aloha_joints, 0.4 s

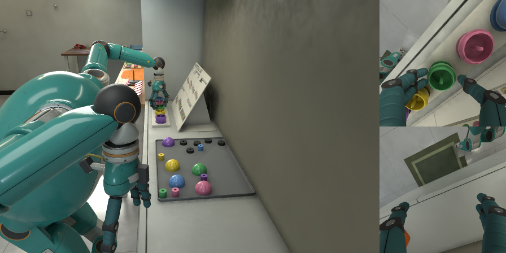R joints -28 81 82 124 -72 115 135, 250 -480 168, 0 0 -100, 36 93 0, 126, tips 0 -75 146, 12 74 147, -12 74 147. L joints 103 123 -96 98 -71 72 36, 357 592 47, 2 -4 -100, 74 67 -1, 57, tips 0 38 145, 12 -36 147, -12 -37 146. Torso joints 393. Base. Camera 301 -908 543, 14 91 -38, 99 -14 2
[1.791, 2.140, -1.672, 1.706, -1.231, 1.263, 0.627, 0.45, 0.000, 0.038, 0.145, 0.012, -0.036, 0.147, -0.012, -0.037, 0.146, -0.491, 1.410, 1.435, 2.159, -1.263, 2.015, 2.358, 1.00, 0.000, -0.075, 0.146, 0.012, 0.074, 0.147, -0.012, 0.074, 0.147, 0.393, 0.000, 0.000, 0.000]

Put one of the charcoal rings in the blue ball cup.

[1.834, 2.159, -1.539, 1.771, -1.243, 1.418, 0.741, 0.51, 0.000, 0.041, 0.145, 0.012, -0.040, 0.147, -0.012, -0.041, 0.146, -0.492, 1.410, 1.432, 2.158, -1.265, 2.013, 2.356, 1.00, 0.000, -0.075, 0.146, 0.012, 0.074, 0.147, -0.012, 0.074, 0.147, 0.393, 0.000, 0.000, 0.000]
